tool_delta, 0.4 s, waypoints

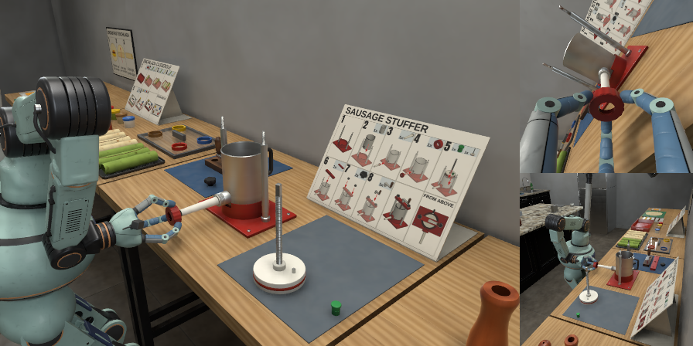R -236 502 906, 78 6 62, -5 100 -5, 44, tips 0 -30 146, 27 16 146, -25 15 146. Base. Camera 566, -1 40 92, 100 3 0

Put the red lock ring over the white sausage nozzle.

R501500510500500500485t500520492i475485488m524487488 B500500500
